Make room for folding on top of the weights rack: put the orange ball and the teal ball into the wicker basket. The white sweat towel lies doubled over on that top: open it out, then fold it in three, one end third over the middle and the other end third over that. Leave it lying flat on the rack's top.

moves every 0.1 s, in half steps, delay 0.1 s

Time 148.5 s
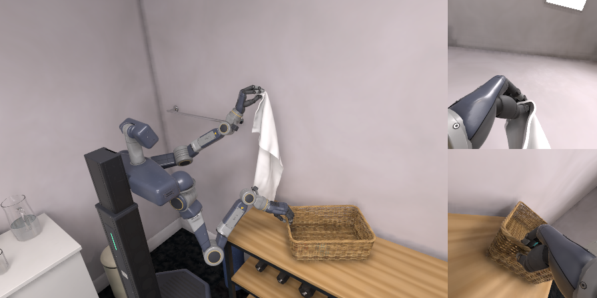C525 R559722513534594498594466494002t516540622i521557624m504558624r487558623l473562609e470737486 L541575560596474508526597501000t514461625i521449626m503450625r488453622l472451610e436657578

hold
hold
hold
hold
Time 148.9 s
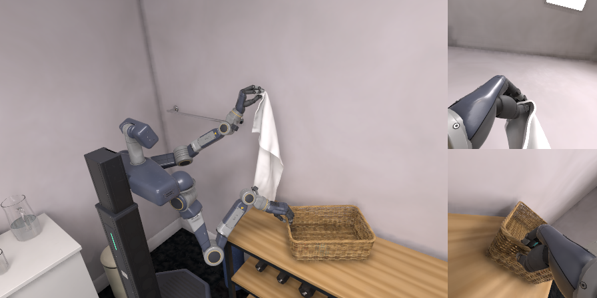C525 R559722513534594498594466494002t516540622i521557624m504558624r487558623l473562609e470737486 L541575560596474508526597501000t514461625i521449626m503450625r488453622l472451610e436657578

hold
hold
hold
hold
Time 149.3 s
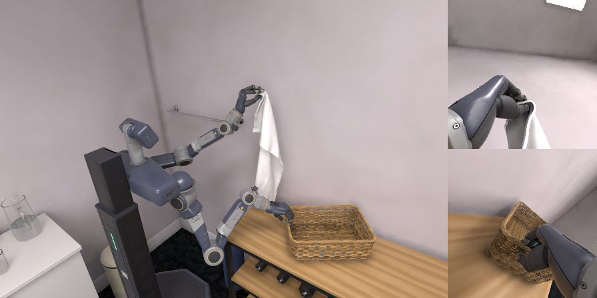C525 R559722513534594498594466494002t516540622i521557624m504558624r487558623l473562609e470737486 L541575560596474508526597501000t514461625i521449626m503450625r488453622l472451610e436657578

hold
hold
R504500495 L494500499501498504500
R510500490499502498500 L494500499500496507500
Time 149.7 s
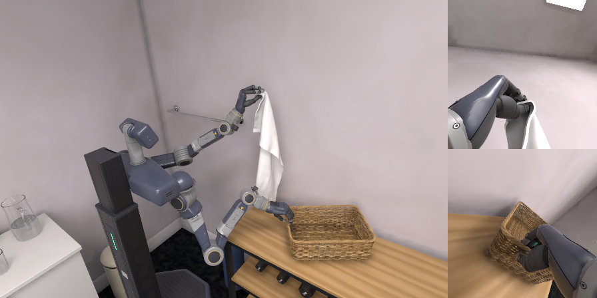C525 R559722513534594498594466495002t516540622i521557624m504558624r487558623l473562609e470737485 L540575560597476508524597501000t514461625i521449626m503450625r488453622l472451610e436657578

R517500483499504498500 L493502497499496513500
R521498478500506497500 L491504494497494517500
R522498476500506497500 L488502497499492518500
R521498478499506498500 L484500499500492517500e503520460
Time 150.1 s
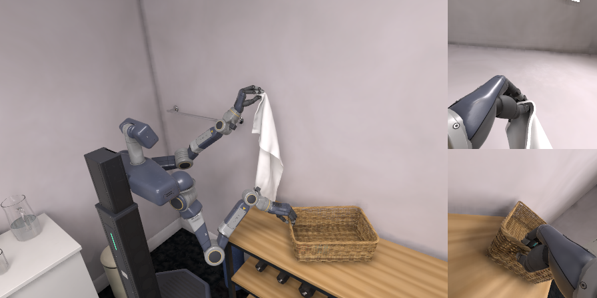C525 R564722510535594497593465492003t516540622i521557624m504558624r487558623l473562609e472736485 L540576560598487512513599500000t514461625i521449626m503450625r488453622l472451610e437662572

R521496478499506498500 L483500500499492516500
R525496477499506496500 L481500501499492518500
R528496474499506496500 L481502501500492520500
R526496474499506496500 L475506503505498521500
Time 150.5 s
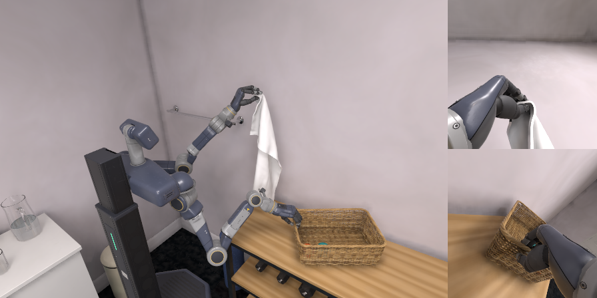C525 R569722506535593495593464489003t515540622i521557624m504558624r487558623l473562609e475735483 L537577560599499517501600499000t514461625i521450626m503450625r488453622l472451610e437664567

R527496476499506496500e509488491 L469506508508506521500e500504537
R527496476499508496500 L459506512510510520500
R527496476499508496500 L454508511510512520500
R528496474 L451508511510514520500
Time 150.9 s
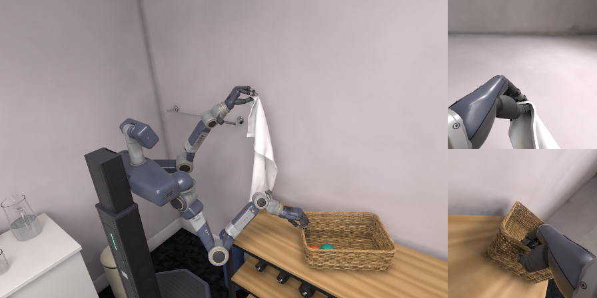C525 R576722500537593493591462484003t515540622i521557624m504558624r487558623l473563609e477733482 L529580562598515512484599506000t514461625i521450626m503450625r488453622l472451610e437665578

R530496473498506497500 L451506511510514520500
R527496473499508496500 L454504511511512519500
R526494474499508496500t502520492m500494497l500499500 L460502509513512518500
R524494472 L469500505517508513500
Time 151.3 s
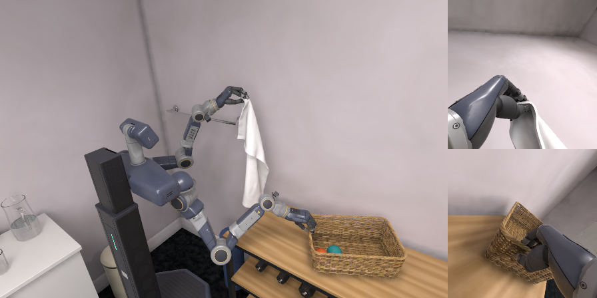C525 R583722494538592491590461481003t515539622i521557624m504558624r487558623l473563609e480731481 L520582564596528505472594516000t515461625i521450626m503450625r488453622l472451610e434662588

R527494473499506496500 L477500502519502506500
R526494474499508496500 L481500501523500501500
R525492477499508496500e516486491 L481498501524500500500
R525492477499506496500 L481498504524500500500
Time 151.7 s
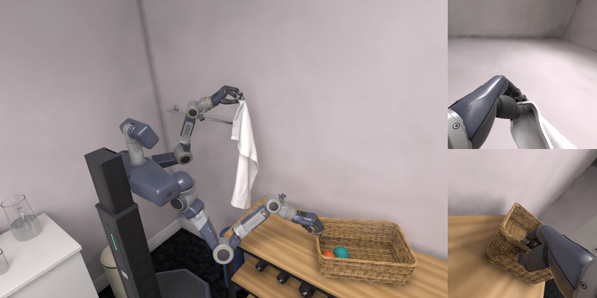C525 R589722488539592489589460477003t515539623i521557624m503558624r487558623l473563609e484729479 L516583565595529510469590532000t515461625i521450626m503450625r488453622l472451610e432660594

R524492475498506497500 L482500503524500500500
R524492475498506497500 L484500505524498500500
R527492476499506496500t502521491m501495497l499498500 L482500503524498500500
R527494476499508496500 L482500503524498500500
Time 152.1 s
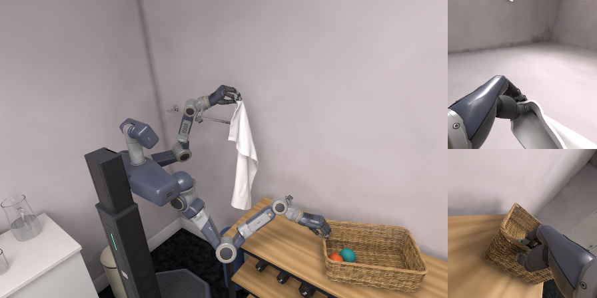C525 R596721483539591487587459474003t515539623i521557624m503558624r487558623l472563609e487726478 L514583566595527516469582548000t515461625i521449626m503451625r488453622l472451610e430658598

R526494474499508496500 L484500502524500500500
R526494474498506497500i500486494m500494497r501495498l501497499 L484498502524500500500
R524494475498506497500 L484500502524498500500
R524492475499508496500 L486500501524498500500
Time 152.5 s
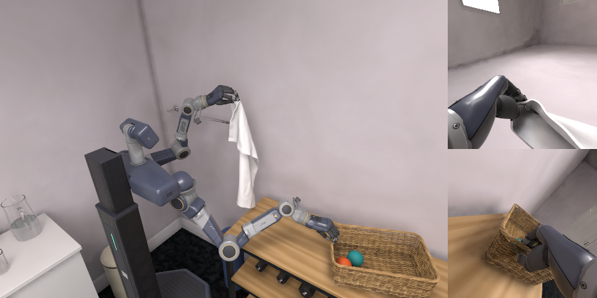C525 R602721478540590485586457471003t515539623i522557624m504558624r487558623l472563609e491722478 L511583567595524521468573561000t515461625i521449626m503451625r488453622l472451610e428656602

R526492474498508494500 L487500502524500500500
R526492474496506495500 L486498501524500500500
R523492474498506497500t502522490i498487494m501495497l500498500e517480493 L486500501524498500500
R523492474499506496500 L486500501524498500500
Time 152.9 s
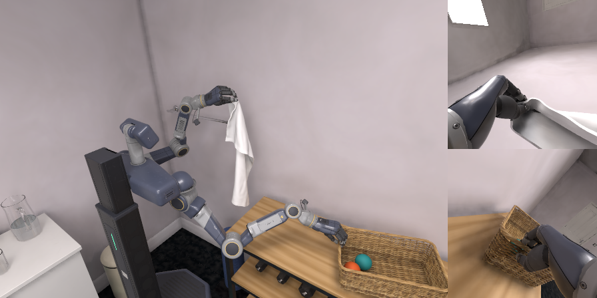C525 R608721473541590482583456467003t516539623i522556624m503558624r488558623l473562609e494718477 L510584567595519526468560573000t515461625i521449626m503451625r488453622l472451610e426653604

R522494472499508496500 L488500501524500500500
R523496474498508497500 L488500501524500500500
R523494474498506497500 L490500503524498500500
R522494472499506496500 L490500503524498500500
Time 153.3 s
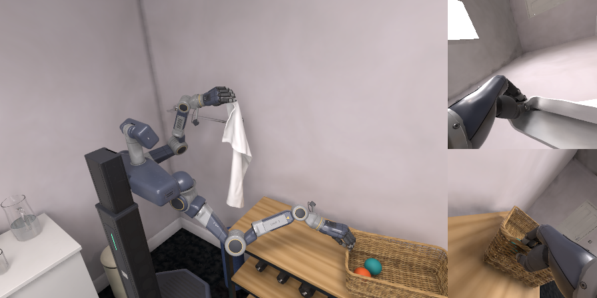C525 R615721466541589480581454463003t516539623i522557624m504558623r488558623l473563610e498714477 L508584568594513531467544584000t515461625i521449626m503451625r488453622l472451610e424651606

R522494472499508496500 L491500501524498500500
R523494474498508497500 L490500500524500500500
R523492474496506495500 L491500501524500500500
R523494474496506495500 L492500503524498500500
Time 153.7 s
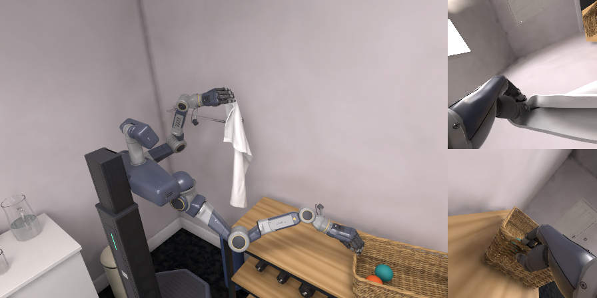C525 R621721460542588477578453460003t516539623i522557624m504558623r488558623l473563610e502709477 L507584568594507533466527590000t516461625i521449626m503451625r488453622l472451610e422649608

R523494474498506497500 L493500500524498500500
R520494473499506496500 L493500500526498498500
R520494473499508496500 L493500500524500500500
R518496477498506497500 L493500500520500500500
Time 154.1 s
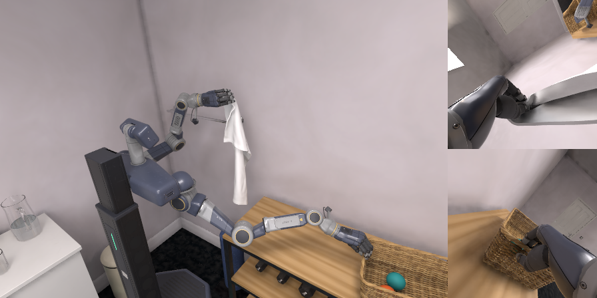C525 R626722454542587475576451457003t516539623i522557624m504558623r488558623l473563610e507702478 L506584569594501535465512593000t516461625i521449626m503451624r488453622l472451610e421646609

R513494481498504497500 L494500499517498500500
R508494484 L494498499514500499500
R505492489499504498500t503522490i498485493l501497499 L494498499509500499500
hold
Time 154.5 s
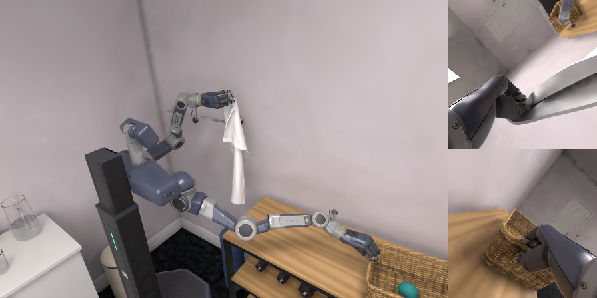C525 R630722450542587473574451455003t516539623i521557624m504558623r488558623l473562609e510697479 L506585569593497535465500594000t516461625i521449626m503451624r488453622l472451610e420645609

hold
hold
R494494499499502496500l501499500
hold
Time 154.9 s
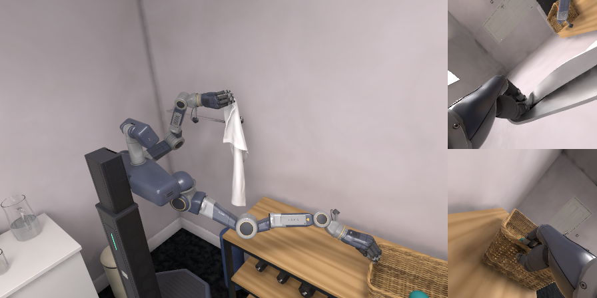C525 R630721450542587473574450455003t516539623i520557624m504558623r488558623l473563609e510697479 L506585569593497536464500593000t516461625i521449626m503451624r488453622l472451610e420645609

hold
hold
hold
hold
